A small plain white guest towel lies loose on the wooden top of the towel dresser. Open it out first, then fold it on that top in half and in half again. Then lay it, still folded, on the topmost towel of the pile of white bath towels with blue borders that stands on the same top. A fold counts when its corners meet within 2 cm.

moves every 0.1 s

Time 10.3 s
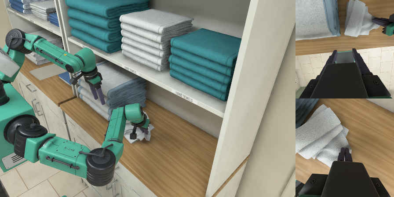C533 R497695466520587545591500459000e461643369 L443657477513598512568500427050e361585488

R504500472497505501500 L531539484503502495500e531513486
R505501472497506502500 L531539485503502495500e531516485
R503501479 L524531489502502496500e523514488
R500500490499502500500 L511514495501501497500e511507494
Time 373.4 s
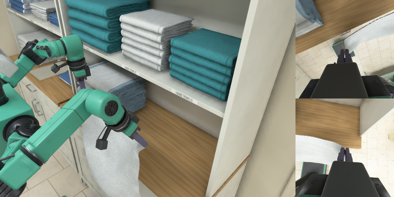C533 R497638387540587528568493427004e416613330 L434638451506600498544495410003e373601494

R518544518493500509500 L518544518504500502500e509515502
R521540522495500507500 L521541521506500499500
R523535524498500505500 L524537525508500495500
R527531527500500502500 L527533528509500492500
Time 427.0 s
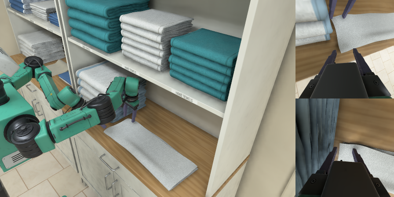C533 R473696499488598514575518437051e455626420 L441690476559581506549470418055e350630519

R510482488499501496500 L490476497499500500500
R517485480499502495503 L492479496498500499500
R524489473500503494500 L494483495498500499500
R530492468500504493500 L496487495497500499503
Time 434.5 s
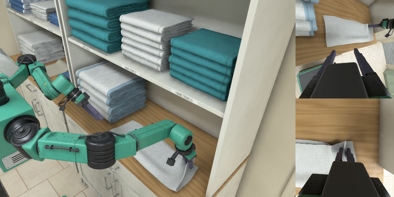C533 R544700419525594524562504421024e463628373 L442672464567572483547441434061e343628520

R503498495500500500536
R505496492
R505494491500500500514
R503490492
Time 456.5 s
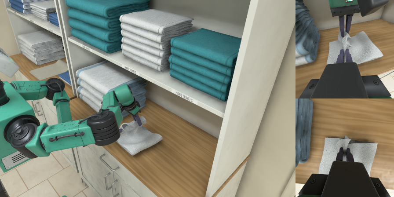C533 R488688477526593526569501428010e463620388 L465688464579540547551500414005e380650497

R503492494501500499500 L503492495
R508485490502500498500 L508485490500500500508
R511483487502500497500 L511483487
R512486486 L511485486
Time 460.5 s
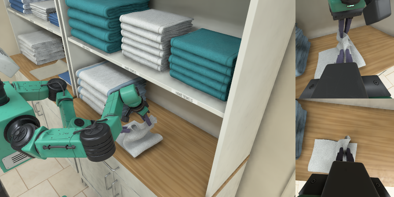C533 R499678464531590531570501428010e462620373 L476678453583539540544500410006e387646489

R487514511498500502500 L487515511500495501500
R488514511498500502500 L488515512499496501500e496504505
R488515511497500502500 L488514512500496500500
R488515511497500502500 L488514512500496500500
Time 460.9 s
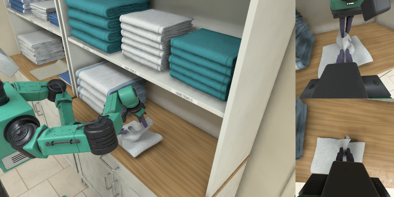C533 R494685469528592528570501428010e463620379 L471685457580539545549499413006e385649491

R490511509 L489512509500496501500
R494505505 L494506504
R497500501500500500500
hold
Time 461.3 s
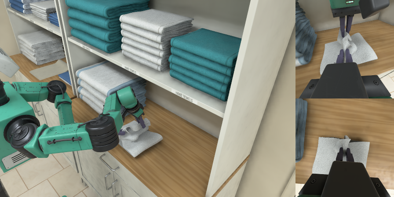C533 R493687471527592527569501428010e463620382 L470687459579540547551500414006e384650492

hold
R499499500
hold
L499499501
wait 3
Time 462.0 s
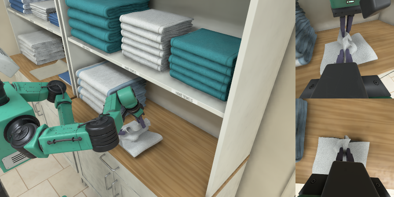C533 R493687471527592527569501428010e463620382 L470687459579540547551500414006e384650492

R503491495501500499500 L503490496500502499500
R508482490502500497500 L508482491500504499500
R510478487503500497500 L511478487500505499500
R511478487503500497500e496497483 L511479486501505499500e505489496
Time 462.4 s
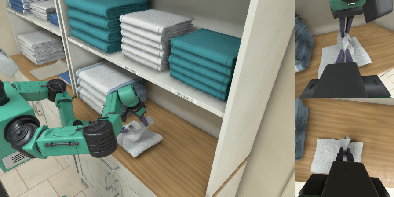C533 R496681467530590531570501428010e463620377 L474680455581539543547499412006e385648491

R511479486503500497500e496497484 L511479486501506498500e505488497
R512480486503500496500 L512479487500507499500e504488498
R513481486502500496500 L513480486500508499500
R513481485502500497500 L513481485500509499500
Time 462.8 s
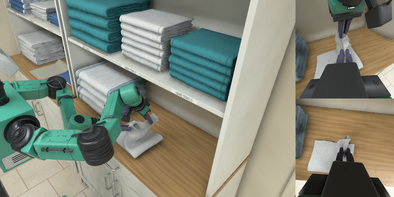C533 R502672461534588534570501428010e461620369 L480672449586538534537500407006e387643490

R513484485502500498500 L513484485500508498500
R513487485501500498500 L513487486500508498500
R512491486501500498500 L513490486501508498500
R511493486 L512492486500508499500
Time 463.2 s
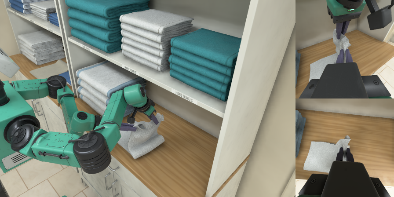C533 R508668455536586537570502429010e459622364 L486668443590536525526500404006e388641488

R512493486 L511493487500507499500e503495495
R510495488 L510494488500506499500e503495495
R502502496499501500500 L502502496500503500500e501499499
R494510505498501501500 L493511505500498500500
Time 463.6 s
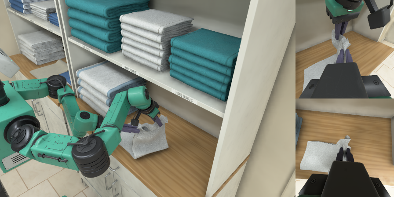C533 R511668451535586536570501428010e458623362 L489667440591536519521500402006e389640486

R489514511497500502500 L489515511500495501500
R488516512497500502500 L488516512499494501500
R487516512497500502500 L487517512499494501500
R487517512497500503500e504495513 L487517512500494501500
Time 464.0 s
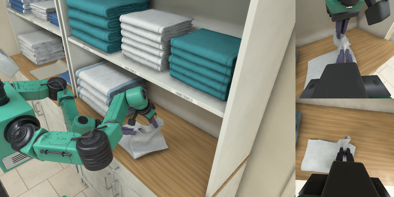C533 R507675457532589532570501428010e460622367 L484675445589537526529499404006e388644488

R486517512498500503500e504495514 L487517512500493501500
R486516512498500502500 L486517512500493501500
R487516512497500502500 L486516512500493501500
R488515512497500502500 L487515512500494501500
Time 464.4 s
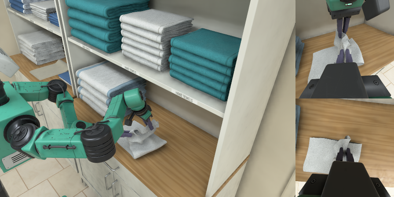C533 R502683462529591529569501428010e462621373 L479682450585539535538499407006e386648489

R488514512498500502500 L488514512500494501500
R488513511499500501500 L488514512499494501500e498505501
R488513511498500501500 L488514511499494501500e498503502
R488512510498500502500 L489513510500495501500e498505501
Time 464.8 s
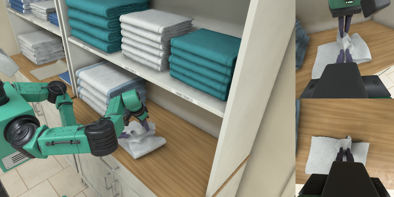C533 R497689467526593526569500428010e463621379 L474689455582540541545499411006e385650490

R492507506 L493508506
L497502502
L498500500500499500500
hold
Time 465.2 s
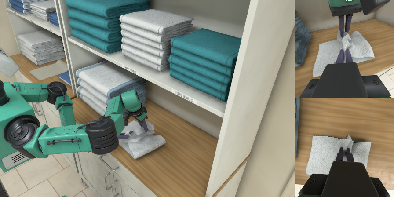C533 R496690468525593526569501428010e463621381 L473690456581540543547500412006e384651490

hold
R495501505 L493500505500499500500
R490502509 L488502510500497500500
R488503511 L486503512500497500500
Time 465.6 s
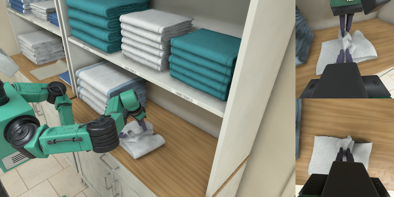C533 R494691470525593526569501428010e463621382 L470691458580540545549499413006e383652492

R489503510 L487502511500497500500
R491503509 L488503510500497500500
R491503508 L489503509500497501500
R491503507 L490503508500497501500
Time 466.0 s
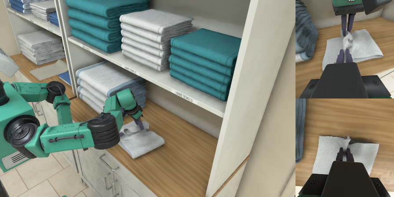C533 R490693474525593526569501428010e464621386 L466692462578541547552500415006e381653495

R491503508499499501500e499497511 L490503508e496499506
R492503508 L489504508499498501500e496498506
R493502507 L490503508499498501500
R495501504
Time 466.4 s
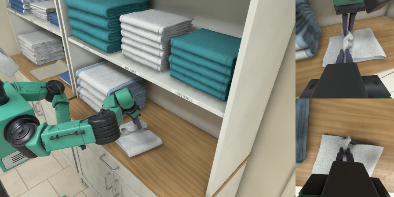C533 R487694477524594525570501428010e464620389 L462694466577542549554499416006e379653497

L497501501
hold
hold
R502493497500500499500 L502494496
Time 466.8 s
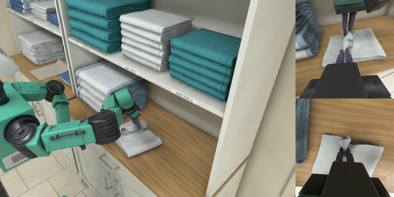C533 R487694477524594525570501428010e464620390 L462694465576542549554499416006e379653497

R505487493501500498500 L506488493500500499500
R506484492 L507486492501501499500
R505485494501500499500 L506487492501501499500
R501490498501500499500 L503492496
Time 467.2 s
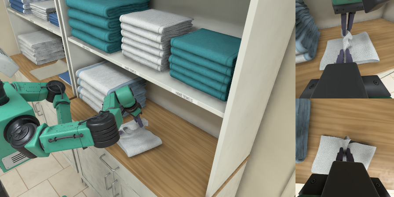C533 R490688474526593527570501428010e463619386 L466689462577541549553500415006e381652495

R496495503 L499496501
R494501506 L495501504
R493505506499500500500 L493504506
R493509506 L493507506500499500500
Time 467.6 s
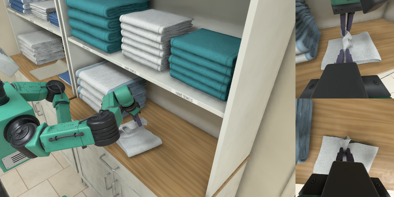C533 R488689476526593527570501428010e463619387 L464690464577541549553499415006e380652496

R493510505499500501500 L494508505499499501500
R493511505498500501500 L494509505
R494510505 L493508505500499501500e497500504
R495506504499500500500 L495505504
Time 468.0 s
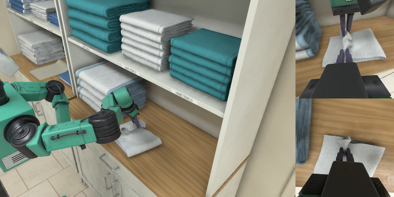C533 R485694479525594525570500428010e464621391 L462694466576542549554500416006e379653497

hold
hold
R499499499
R499499500500500500500
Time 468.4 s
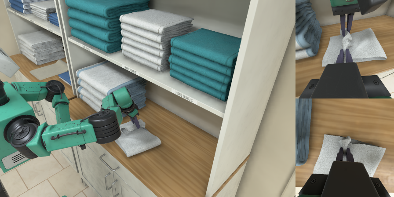C533 R485694479525594525570501428010e464621391 L462694466576542549555500416006e379653497

R498499501500500500512
R495499503
R493498506500500501523
R492497507502500502500
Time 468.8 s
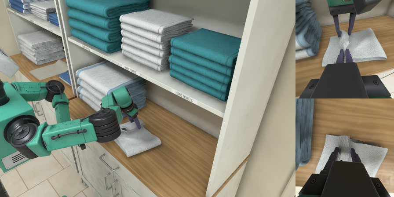C533 R484694480523594525570502428040e463621393 L462694466576542549555500416006e379653497

R492496508503500502518
R491496508504500503500e499497502
R491496508503500503518e499497503
R490496508503500503500
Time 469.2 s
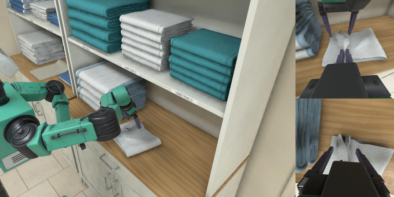C533 R480693484520593530569508428076e463620393 L462694466576542549555500416006e379653497

R491496508503500503500
R492496507504500504500
R492497507504500503500
R492497507503500502500
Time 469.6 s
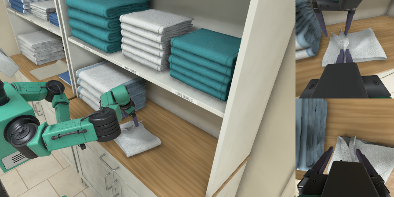C533 R477692487515593534569515429076e463621393 L462694466576542549555500416006e379653497

R491496508502500502500
R490496509
R490495509501500501500
R492491508502500500500
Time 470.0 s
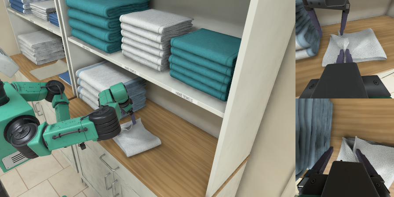C533 R474690491513592536568518429076e463621395 L462694466576542549555500416006e379653497

R494487507502500498500
R497482505503500497500
R499483503503500497500
R500490501
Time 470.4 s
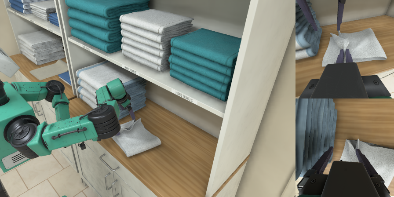C533 R473684492517590540569518430076e463619395 L462694466576542549555500416006e379653497

hold
hold
hold
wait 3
L498500501494500496500
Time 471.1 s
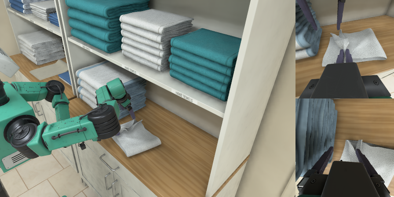C533 R473684493517590540569518430076e463619395 L462694466576542549555500416006e379653497

L497500502488500492500
L496499503486500491500
L497499503486500491500e485503513
L497499502486500491500
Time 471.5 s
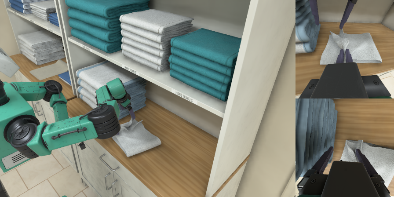C533 R473684493517590540569518430076e463619395 L461694467581541542553478418006e373655502

L497500502486500491500
L497500502486500490500
L497499502486501490500
L497499502486501491500e485504509
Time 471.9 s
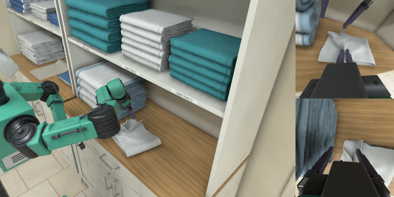C533 R473684493517590540569518430076e463619395 L460694468587537533548454426006e366659506

L498500502486500491500
L498500502486500491500
L498500502486500491500
L497500502486500490500
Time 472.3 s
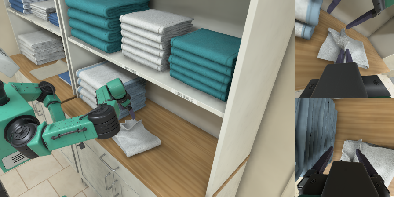C533 R473684493517590540569518430076e463619395 L460695469591532526541434437006e360662508

L497500502487501491500e480514501
L498500501492501494500
hold
hold
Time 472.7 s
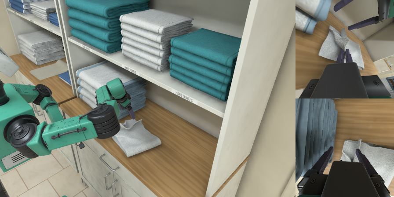C533 R473684493517590540569518430076e463619395 L459695470594527522534423446006e354666508

hold
L499499500
hold
L498499499
L496499498499500499500
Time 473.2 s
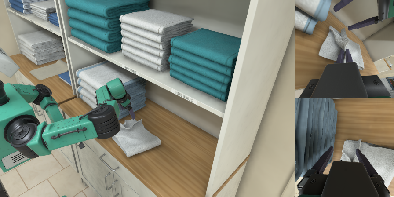C533 R473684493517590540569518430076e463619395 L459695469594526522534423446006e354666509

L495500496498500499500e494508497
L494501496e492511496
L493501496499500499500e492510496
L493500496e493508497
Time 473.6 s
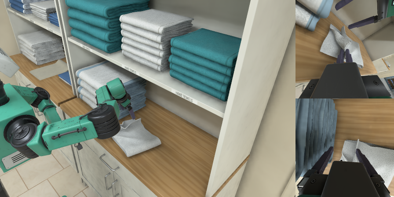C533 R473684493517590540569518430076e463619395 L456695468594526521534422448006e351669507

L494500497499500499500e494507497
L497500498499500499500e497504498
hold
hold
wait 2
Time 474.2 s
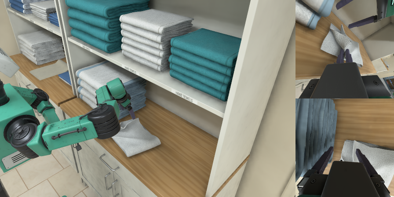C533 R473684493517590540569518430076e463619395 L456696467594525521533421448006e350671506

L499499499
hold
L499500499
hold
L499499499
hold
L499498499500500500510
